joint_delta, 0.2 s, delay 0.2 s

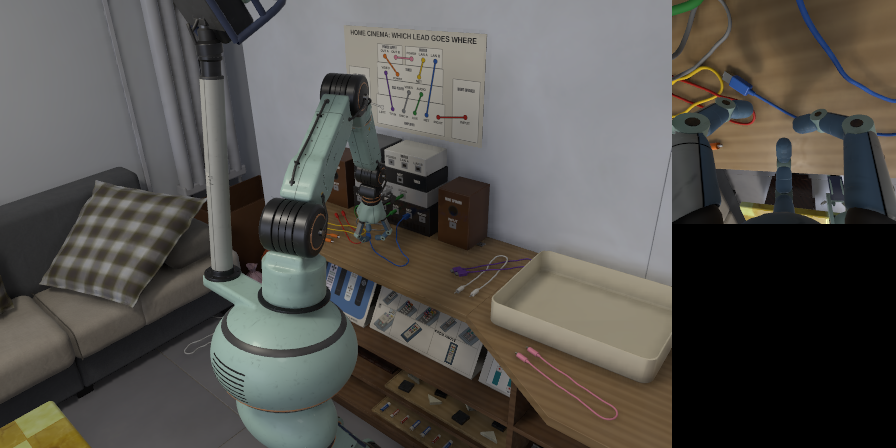R joints -22 43 101 8 19 143, 475 234 39, 12 15 -98, -60 -78 -19, 40, tips 0 -46 142, 17 10 133, -16 9 132. Torso joints 277. Base. Camera -716 -866 923, 61 65 -45, 70 -71 -7

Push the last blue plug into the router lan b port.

R500506497501498499501t500499498i500500500m500500500 B500500500
